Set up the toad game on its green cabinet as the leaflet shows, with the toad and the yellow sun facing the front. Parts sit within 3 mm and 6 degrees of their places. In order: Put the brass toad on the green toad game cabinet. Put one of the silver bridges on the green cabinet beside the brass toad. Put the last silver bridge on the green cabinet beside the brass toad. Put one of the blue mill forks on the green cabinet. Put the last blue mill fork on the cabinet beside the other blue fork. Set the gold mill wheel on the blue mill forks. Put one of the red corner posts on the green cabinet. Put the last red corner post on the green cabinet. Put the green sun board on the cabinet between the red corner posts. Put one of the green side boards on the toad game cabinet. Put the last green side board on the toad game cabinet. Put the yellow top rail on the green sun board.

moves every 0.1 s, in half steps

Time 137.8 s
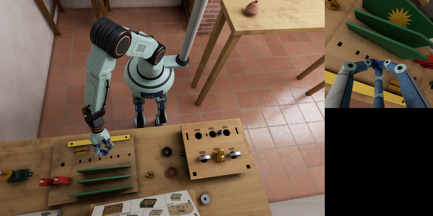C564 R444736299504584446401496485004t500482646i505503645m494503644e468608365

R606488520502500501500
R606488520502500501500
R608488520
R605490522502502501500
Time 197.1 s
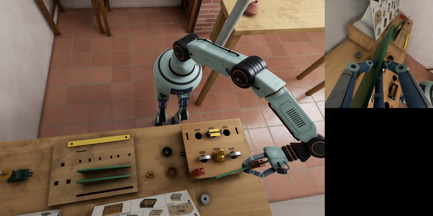C564 R599683276424561478472500596003t500487646i506504644m494504644e594638359

R504500506502504501500
R501498509500506500500
R501500509500508500500
R498498510500510500500
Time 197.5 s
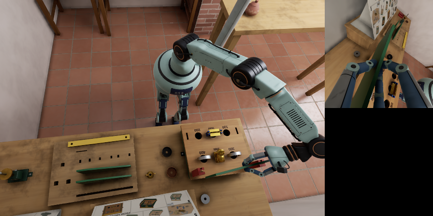C564 R600683278423561481476500597003t500487646i506504644m494504644e595639358

R498500510500510500500
R498500510500508500500
R501500509500508500500
R501498509499508502500
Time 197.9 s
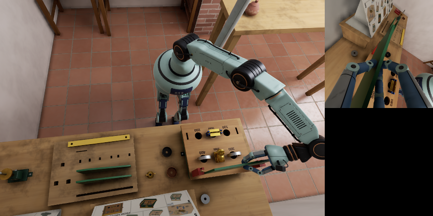C564 R599683280422561485481500598003t500487646i506504644m494504644e596641358

R500500506499506502500
R499500504500504500500
hold
hold
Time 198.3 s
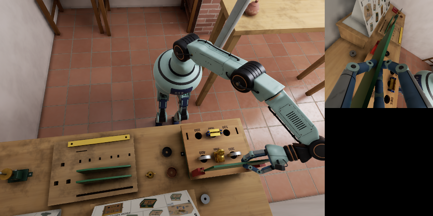C564 R599683281422561489486500599003t500487646i506504644m494504644e596643357

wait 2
R501500503
R499502502
R498504499501500498500
R496506499501500496500
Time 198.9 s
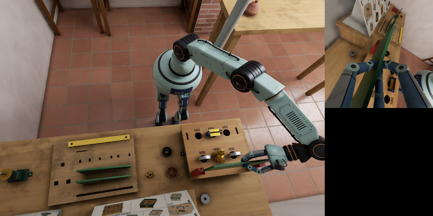C564 R599684281422561489485500599003t500487646i506504644m494504644e596642357

R496506500501500496500
R497504501
hold
hold
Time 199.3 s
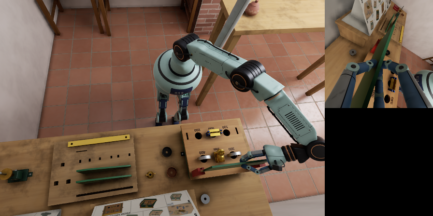C564 R599685281423563489486499599003t500487646i506504644m494504644e595641357

hold
R500508500499500497500
R498520499
R498532499501500498500
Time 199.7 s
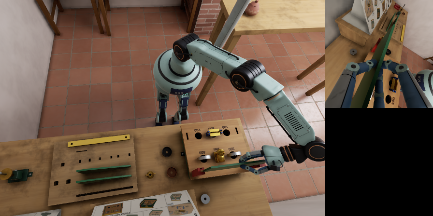C564 R599687281424564489486500599003t500487646i506504644m494504644e595641357

R500542500
R500548500501500498500
R500548500
R500548500
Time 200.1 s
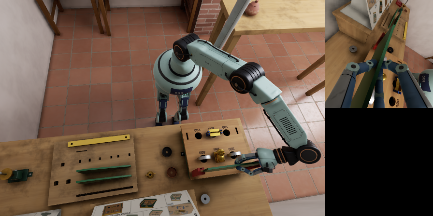C564 R598699281424564489486500599003t500487646i506504644m494504644e595643356

R500548500
R500548500
R500548500
R500544500
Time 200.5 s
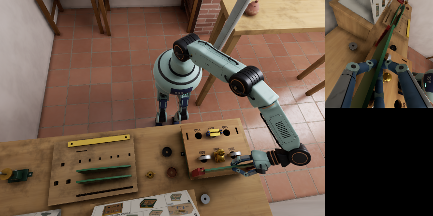C564 R599708281424564489486500599003t500487646i506504644m494504644e596647355

R500540500
R500528500
R500520500
R500510500
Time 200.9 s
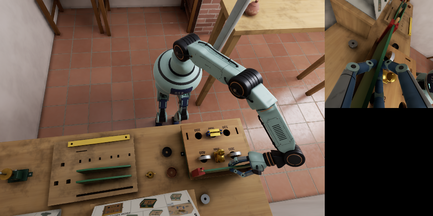C564 R598715281424564489486500599003t500487646i506504644m494504644e596650354

hold
hold
R499500502t500514492i495493496m505494496
Rt500501500i499500500m501500500
Rt500498500i502501500m498501500
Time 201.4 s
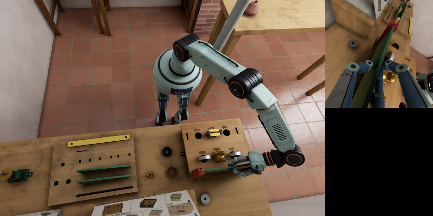C564 R598715281424564489485500599004t500486646i506505645m494505644e596650354

Rt500496500i504502500m496502500
Rt500490499i512505500m489505500
R500500500t500488499i515507501m486506501
Rt500492500i512506502m489505502
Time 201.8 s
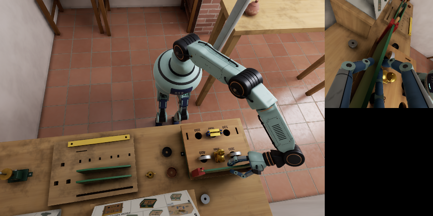C564 R598715281424564489485500599017t500479646i513508645m488508644e596650354

Rt500498501i506503502m493503502
Ri503501501m496502501
R508492501t500501500
R520482503
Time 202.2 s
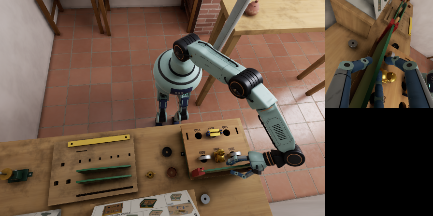C564 R599714281424565489485500599035t500474647i522513646m478512646e596650354

R528470506
R528460506
R490456505501502503500
R437456503501504503500
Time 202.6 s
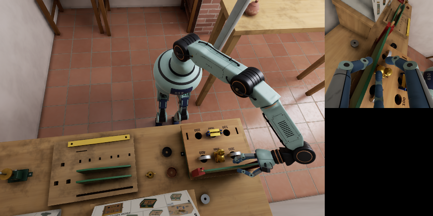C564 R602707282424564490486499599035t500475646i522513646m478513646e598649356

R402460500501504503500
R393466501500504500500
R393472501
R393476501498500499500
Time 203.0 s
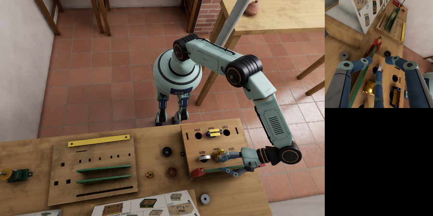C564 R580699282423564491488499599035t500475646i522513646m478513646e585631357

R390484502
R390490502498500499500
R391498500
R389506500
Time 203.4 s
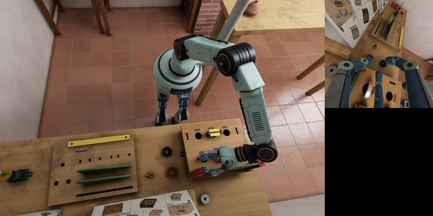C564 R556697282424564490488501599035t500475646i522513646m478513646e572620360

R391516500
R391522500
R395528502500498500500
R395534502
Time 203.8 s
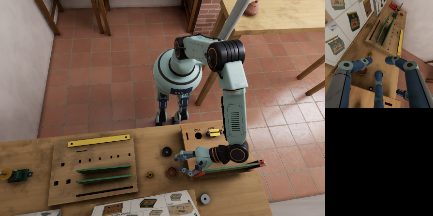C564 R532702282424564490488500599035t500474646i522513646m478513646e561617359

R396536504502500501500
R396536504
R394536504502498501500
R396536504
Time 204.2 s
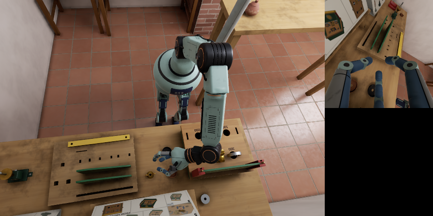C564 R512709283423564491488499599035t500474646i522513646m478513646e551618357

R396536504
R394536504
R396536504500498500500
R394536504
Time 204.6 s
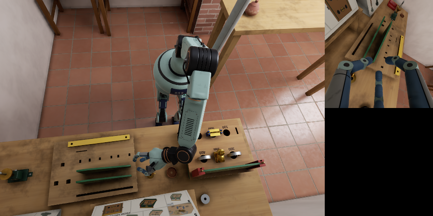C564 R486718283424564491487498599035t500474646i522513646m478513646e540621354

R396538500500498500500
R399540497499496502500
R400544495
R402546494497498501500
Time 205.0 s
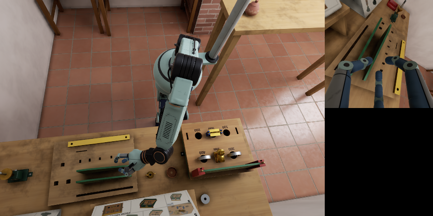C564 R464726283423563490485498599035t500474646i522513646m478513646e528629351

R409548492
R427546490
R445538493497498501500
R462528494
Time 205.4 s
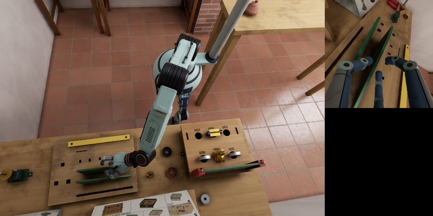C564 R448735281423563489485499599035t500474646i522513646m478513646e519639348

R480516497
hold
hold
R492506497501500498500t500502500i498499500m502499500
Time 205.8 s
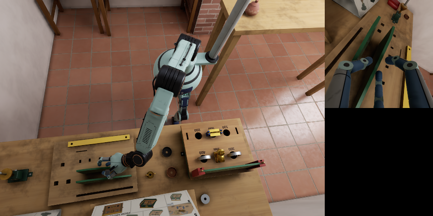C564 R444738281423563488485500599035t500474646i522513646m478513646e517641347

R484512496t500512500i490494500m510494500
R482514498
R486512497498500499500t500512500i489494500m510494500
R492508499t500503499i495498498m504498498
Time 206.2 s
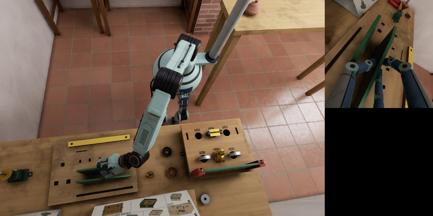C564 R441741280424564488485500599015t500486647i514508647m486508647e515644347

Rt500509495i488493493m512494493
Rt500516490i481488486m519488486
Rt500520488i479486484m521486484
Rt500520488i485487488m515487489
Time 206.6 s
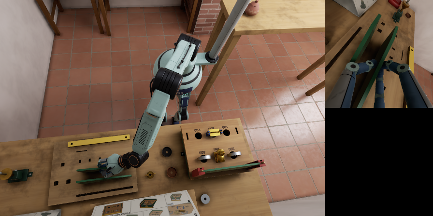C564 R441741280424564488485500599003t500487645i506506643m494506642e514644347

hold
Rt500520488i486486489m517488487
Rt500519489i483487486
hold
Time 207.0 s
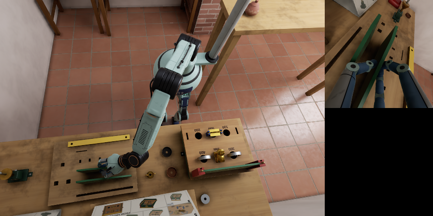C564 R441741280424564488485500599003t500487645i506506643m495506643e514644347

hold
R500484500
R503468499
R510456502
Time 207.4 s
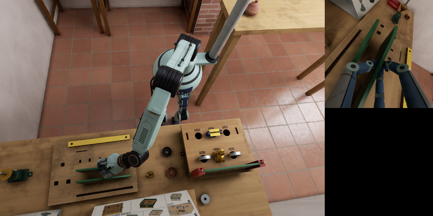C564 R441737280424564488485500599003t500487645i506506643m495506643e515642347

R524450505502496501500
R554452509504490501500
R584458514504484501500
R601464520504480501500
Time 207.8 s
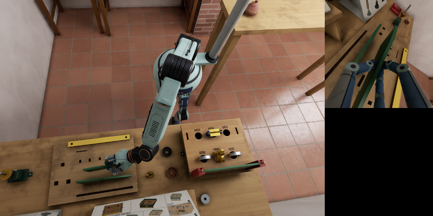C564 R455727282425563482475498597003t500487645i506506643m495506643e522630352

R605470522504480501500
R606474524503480499500
R608474525503480499500
R606474524503480499500
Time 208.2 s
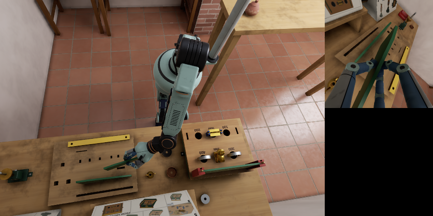C564 R478721287428563472461496592003t500487645i506506643m495506643e533617359

R606474524501478498500
R608474525500478496500
R606476526500480496500
R608476525499480497500
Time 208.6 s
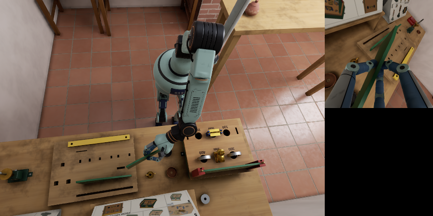C564 R501715293435564460446498584003t500487645i506506643m495506643e544607368

R604478523499480497500
R607478522499478497500
R607476522499478497500
R608476525499478497500
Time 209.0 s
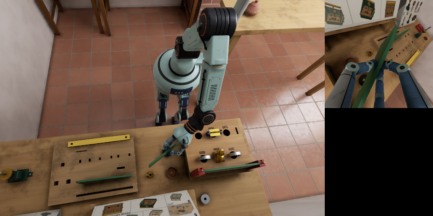C564 R524710298443564449433500575003t500487645i506506643m495506643e552600377

R608478525499480497500
R608480525499480497500
R606482524498478499500
R606484524498478499500
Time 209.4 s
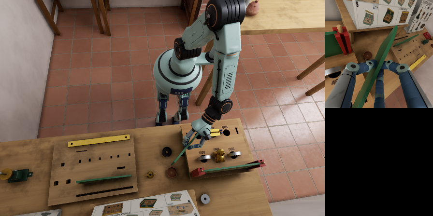C564 R547706303452564440422501563003t500488645i506506643m495506643e558596386

R609486523499478497500
R608488525499478497500
R606492524499478497500
R608496525499478497500
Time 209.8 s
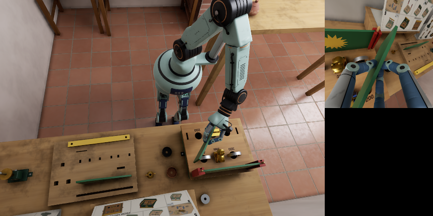C564 R571704309463563432413503550003t500488645i506506643m495506643e563594392

R609498523499478497500
R611502524499478497500
R608506525497478497500
R606510526497478497500
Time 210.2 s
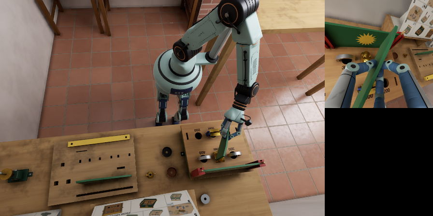C564 R595704314475562426407505535003t500488645i506506643m495506643e571595394

R607512527498478499500
R607516527498476499500
R607520527498474499500
R602524525497474501500
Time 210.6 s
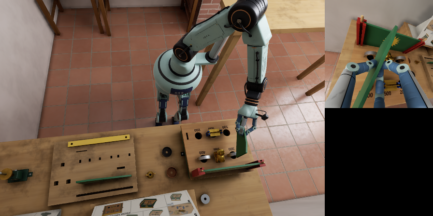C564 R618708320489561422402505518003t500488645i506506643m495506643e581598394

R596530523499474504500
R579538510499476504500
R555544495499482502500
R526540482500490500500
